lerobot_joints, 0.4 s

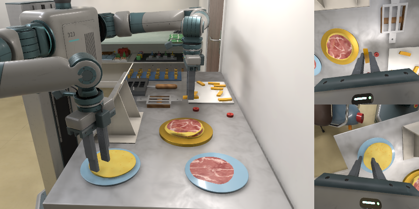R joints 91 70 -91 119 -89 88 -130, 497 -385 51, 0 4 -100, 0 100 4, 36. L joints 94 25 -89 102 -86 91 -75, 580 71 90, 0 0 -100, -47 88 0, 18. Torso joints 657. Camera 913 -831 478, -43 81 -41, 89 46 -2
{"right_j1.pos": 91.0, "right_j2.pos": 69.7, "right_j3.pos": -91.3, "right_j4.pos": 119.4, "right_j5.pos": -88.5, "right_j6.pos": 87.6, "right_j7.pos": -130.4, "right_grip.pos": 28, "left_j1.pos": 94.1, "left_j2.pos": 25.2, "left_j3.pos": -89.5, "left_j4.pos": 102.4, "left_j5.pos": -85.9, "left_j6.pos": 91.5, "left_j7.pos": -74.8, "left_grip.pos": 14, "t1.pos": 656.7}

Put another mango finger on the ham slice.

{"right_j1.pos": 91.0, "right_j2.pos": 69.7, "right_j3.pos": -91.3, "right_j4.pos": 119.5, "right_j5.pos": -88.5, "right_j6.pos": 87.5, "right_j7.pos": -130.3, "right_grip.pos": 28, "left_j1.pos": 93.6, "left_j2.pos": 14.3, "left_j3.pos": -89.5, "left_j4.pos": 93.6, "left_j5.pos": -86.9, "left_j6.pos": 91.0, "left_j7.pos": -70.8, "left_grip.pos": 11, "t1.pos": 656.8}
